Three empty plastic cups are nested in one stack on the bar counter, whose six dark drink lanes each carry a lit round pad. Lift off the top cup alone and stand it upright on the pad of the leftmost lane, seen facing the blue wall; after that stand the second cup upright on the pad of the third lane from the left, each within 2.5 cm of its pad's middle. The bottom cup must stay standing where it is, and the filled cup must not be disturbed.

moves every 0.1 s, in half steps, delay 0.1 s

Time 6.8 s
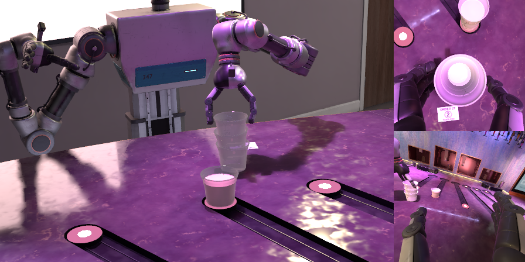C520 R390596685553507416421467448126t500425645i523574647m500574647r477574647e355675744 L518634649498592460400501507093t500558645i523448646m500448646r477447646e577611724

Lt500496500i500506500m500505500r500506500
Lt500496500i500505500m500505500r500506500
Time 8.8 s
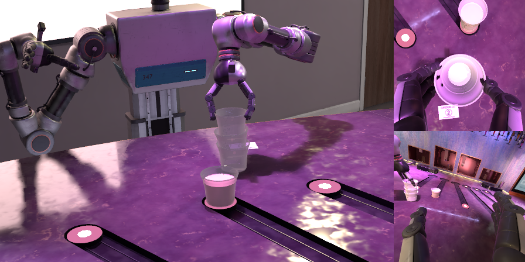C520 R390596685553507416421467448126t500425645i523574647m500574647r477574647e355675744 L518631649498592460400501507080t500551645i523457647m500453646r477459647e579601724

L500486500
L500470500
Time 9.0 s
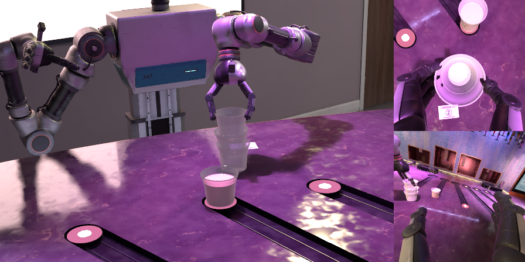C520 R390596685553507416421467448126t500425645i523574647m500574647r477574647e355675744 L518630649498592460400501507080t500551645i523457647m500454646r477459647e579600724

L502456500
L509448495
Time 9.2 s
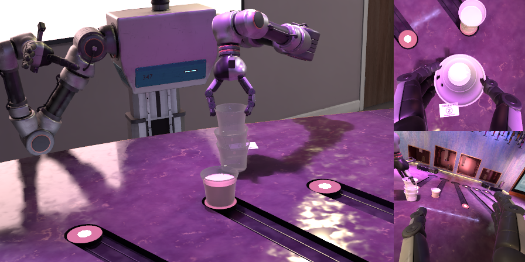C520 R390596685553507416421467448126t500425645i523574647m500574647r477574647e355675744 L518625649498592460400501508080t500551645i523458647m500454646r477459647e578598724

L529458482
L548478470
